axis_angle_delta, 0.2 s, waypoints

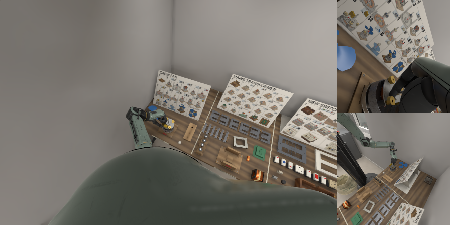R 570 -123 103, -34 -30 -89, 44 -89 14, 8, tips 18 36 149, 22 74 150, 8 53 78, -13 51 69. Base. Head -17 57. Camera 99 -20 1001, 51 -16 -84, -30 -95 0

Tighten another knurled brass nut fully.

position: -0.2 0.0 -0.1; rotation: 0.22 -0.12 -0.97 0.4; gripper: 0.9; thumb: -0.1 0.0 -0.1; index: -0.1 0.0 -0.1; middle: 0.0 0.0 0.0; ring: 0.0 0.0 0.1
base: 0.0 0.0 0.1
